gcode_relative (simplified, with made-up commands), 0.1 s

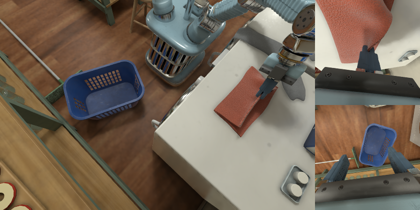R 424 -202 951, 0 0 -100, 0 100 0, 94. L 467 613 909, 39 23 -89, 5 96 27, 3. Camera 876 478 1371, -28 -19 -94, -67 74 5

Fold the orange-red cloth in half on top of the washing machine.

T2 G91 G1 X-2.4 Y-4.3 Z9.7 A0.0 B0.4 C0.2 S0.0
